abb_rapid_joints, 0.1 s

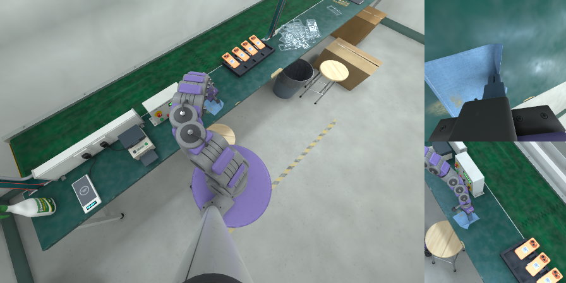R joints -10 29 30 12 -38 9 -22, 520 -408 786, 2 -42 -91, 4 -91 42, 0. Torso joints 173. Camera 16 99 1696, 26 -25 -93, -68 -73 0
MoveAbsJ [-10.2,28.9,30.1,12.0,-38.1,9.5,-21.7], vmax, fine, tool0;
g_MoveTo 0.4;
Set_torso [173.0];

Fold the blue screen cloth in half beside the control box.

MoveAbsJ [-19.0,28.3,34.5,12.5,-49.4,9.0,-12.2], vmax, fine, tool0;
g_MoveTo 0.0;
